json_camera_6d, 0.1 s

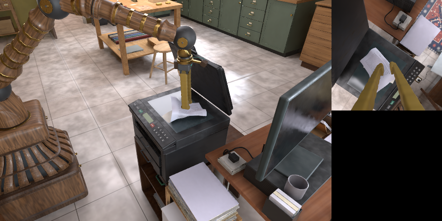R 101 -39 1129, 8 79 61, -31 60 -73, 25. Camera 1585, -3 -81 -59
{"arm": {"position": [0.101, -0.039, 1.129], "rotation": [0.947, 0.128, -0.295, -0.310, 0.604, -0.734], "gripper": 0.025}}

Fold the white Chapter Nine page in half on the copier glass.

{"arm": {"position": [0.104, -0.036, 1.131], "rotation": [0.887, 0.226, -0.402, -0.456, 0.565, -0.688], "gripper": 0.018}}
